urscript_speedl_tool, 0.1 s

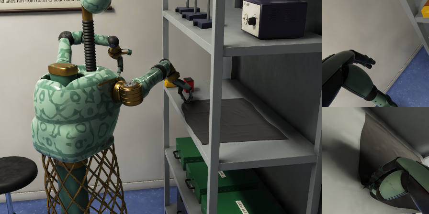R 107 653 1874, 0 100 1, 93 0 -37, 0, tips 14 40 99, 18 48 103, 4 47 102. L -214 547 2023, 0 100 0, -2 0 -100, 81, tips 13 10 103, 18 -89 104, 3 -89 105. Camera 665, 0 34 94, 100 1 0

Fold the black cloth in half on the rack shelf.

speedl(in_tool([0.002, 0.009, -0.004, 0.00, 0.00, 0.00]), a=5) # right
rq_move(255) # right
set_thumb([0.000, 0.000, 0.000]) # right
set_index([0.000, 0.000, 0.000]) # right
set_middle([-0.001, -0.014, -0.007]) # right
speedl(in_tool([0.000, 0.000, 0.000, 0.00, 0.00, 0.00]), a=5) # left
rq_move(0) # left
set_thumb([0.000, 0.000, 0.000]) # left
set_index([0.000, 0.000, 0.000]) # left
set_middle([0.000, 0.000, 0.000]) # left
